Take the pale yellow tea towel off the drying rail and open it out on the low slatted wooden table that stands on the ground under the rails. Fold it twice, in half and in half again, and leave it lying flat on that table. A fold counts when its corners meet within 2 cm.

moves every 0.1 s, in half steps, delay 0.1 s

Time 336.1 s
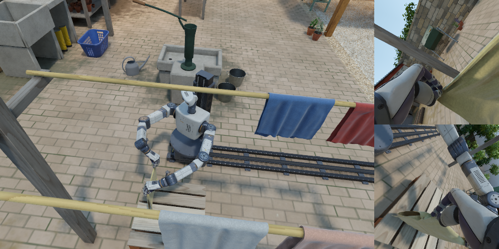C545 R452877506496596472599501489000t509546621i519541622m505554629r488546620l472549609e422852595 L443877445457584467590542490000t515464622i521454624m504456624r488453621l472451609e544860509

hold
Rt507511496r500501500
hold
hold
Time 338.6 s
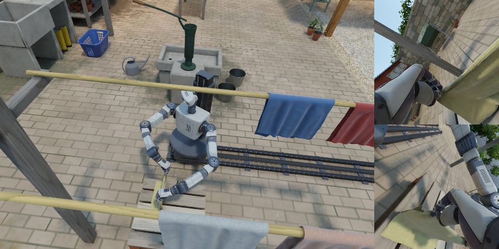C545 R474901503497596471599500490000t510548621i521540622m505554629r487548620l472549609e424864592 L465901443460586469592539490000t515464622i521454624m504456624r488453621l472451609e567872507

R560554494498500498500 L560554492
R558556494496500498500 L558556492504502496500
R558556494494500498500 L558556494
R558556494494500498500 L558554494e534518505
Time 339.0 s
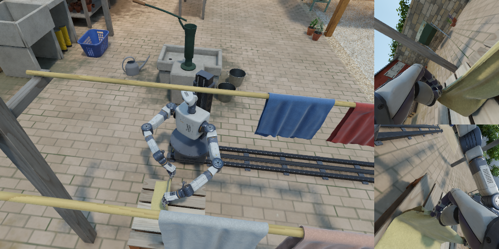C545 R485911502497595469599500490000t510548621i521540622m505554629r487548620l472549609e427869589 L476911442462587470592537490000t515464622i521454624m504456624r488453621l472451609e575877508

R556556494 L558554494502500498500
R558556494496500498500 L558556492
R558556494494500498500 L556556492502500498500
R558556494494500498500e528528489 L558556492502500498500
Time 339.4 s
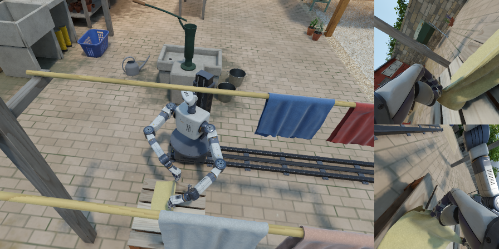C545 R496921501498594466599499490000t510548621i521540622m505554629r487548620l472549609e432875586 L487921441463588471593536490000t515464622i521454624m504456624r488453621l472451609e582881509

R558556496494500498500e530524487 L558556494502502496500
R558556494 L560556492502502496500
R558558496496500498500 L558556492504502496500
R556556494496500498500 L558556492504502496500
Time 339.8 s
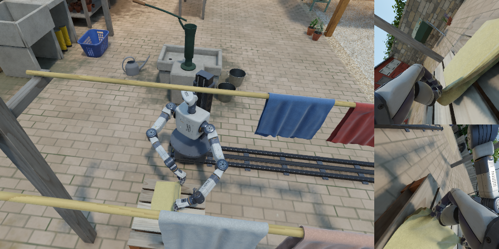C545 R507932500499593463599497490000t510548621i521540622m505554629r487548620l472549609e438880584 L498932439464589472593534490000t515464622i521454624m504456624r488453621l472451609e586886511

R554552494494500498500 L554552494504500496500
R550548495494500498500 L550548495502500496500
R544540497 L542540495502500496500
R534532497496500498500 L534532495502502496500
